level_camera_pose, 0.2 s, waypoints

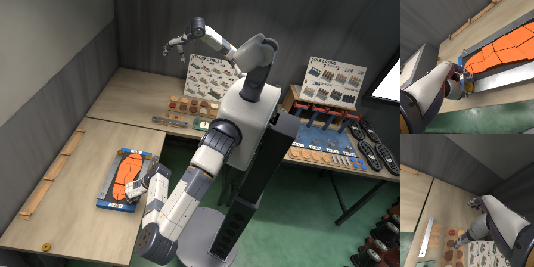R -38 634 1244, 0 100 0, -90 0 44, 96, tips 15 -12 123, 21 106 124, 4 106 125, -13 107 122, -28 104 102. L -135 1013 611, 0 100 0, 99 0 14, 6, tips -3 -32 124, 31 -60 126, 7 -45 70, -10 -42 62, -22 -41 56. Camera 1066, 11 68 73, 99 -16 0
R490658561500600500410500544096t500500500i500500500m500500500r500500500l500500500 L466753403500600500599500514006t500500500i500500500m500500500r500500500l500500500

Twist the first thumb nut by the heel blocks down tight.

R491658561 L466753403501600500599500514021t517510500i485489500m500500499l500500499
